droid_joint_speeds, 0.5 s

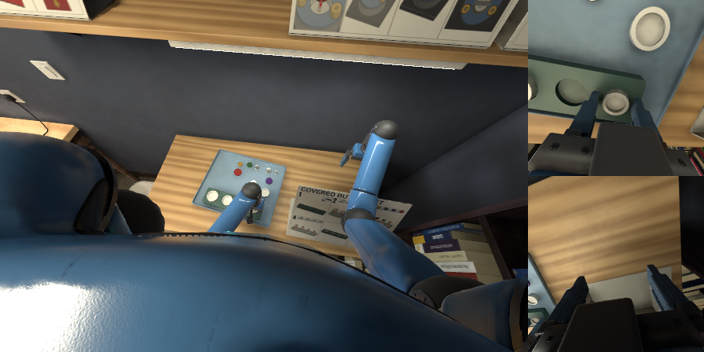R joints 7 26 88 0 -114 -7, 575 -277 211, 0 0 -100, 0 -100 0, 94. L joints -21 -15 108 0 -93 18, 321 122 45, 0 0 -100, -5 -100 0, 52. Torso joints 806. Base. Camera 91 15 892, 44 11 -89, 25 -97 0

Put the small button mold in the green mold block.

[0.00, 0.00, 0.00, 0.00, 0.00, 0.00, 0.00, 0.00, 0.05, 0.09, 0.00, -0.14, 0.00, 0.44, 0.000, 0.000, 0.000, 0.000]
